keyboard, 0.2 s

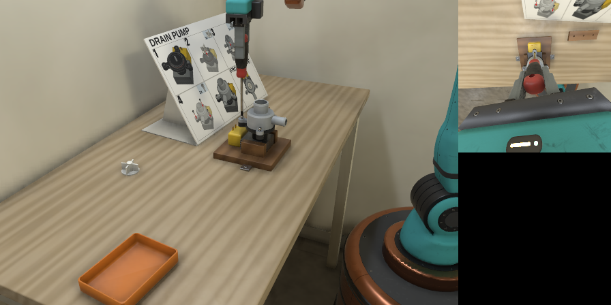R 29 268 991, 0 100 0, 26 0 97, 32. Camera 526, 0 48 88, 100 0 0

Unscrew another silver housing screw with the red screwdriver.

> r7 w1 e11 x10
